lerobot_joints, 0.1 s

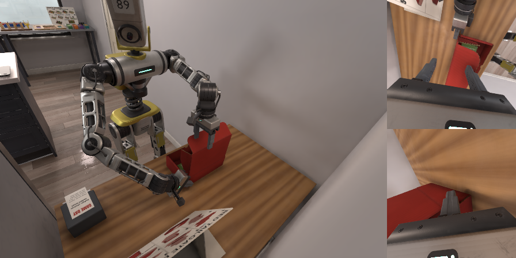R joints 45 27 -54 58 101 -59 12, 540 -90 852, 11 76 -64, -10 -63 -77, 0. L joints 83 -10 -55 48 56 -108 -49, 543 -43 1094, 6 -1 -100, -99 13 -6, 69. Torso joints 483. Base. Camera 855 -488 1567, -50 61 -61, 73 68 8
{"right_j1.pos": 45.5, "right_j2.pos": 26.7, "right_j3.pos": -54.0, "right_j4.pos": 58.1, "right_j5.pos": 100.8, "right_j6.pos": -59.4, "right_j7.pos": 12.0, "right_grip.pos": 0, "left_j1.pos": 82.6, "left_j2.pos": -9.9, "left_j3.pos": -54.7, "left_j4.pos": 47.6, "left_j5.pos": 55.8, "left_j6.pos": -108.0, "left_j7.pos": -49.1, "left_grip.pos": 63, "t1.pos": 483.0, "forward.pos": 0.0, "left.pos": 0.0, "turn_left.pos": 0.0}

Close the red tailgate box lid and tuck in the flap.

{"right_j1.pos": 45.5, "right_j2.pos": 26.7, "right_j3.pos": -54.0, "right_j4.pos": 58.2, "right_j5.pos": 100.8, "right_j6.pos": -59.5, "right_j7.pos": 12.1, "right_grip.pos": 0, "left_j1.pos": 80.6, "left_j2.pos": -4.4, "left_j3.pos": -60.8, "left_j4.pos": 59.4, "left_j5.pos": 63.0, "left_j6.pos": -107.8, "left_j7.pos": -41.4, "left_grip.pos": 63, "t1.pos": 482.7, "forward.pos": -0.1, "left.pos": 0.1, "turn_left.pos": 0.0}
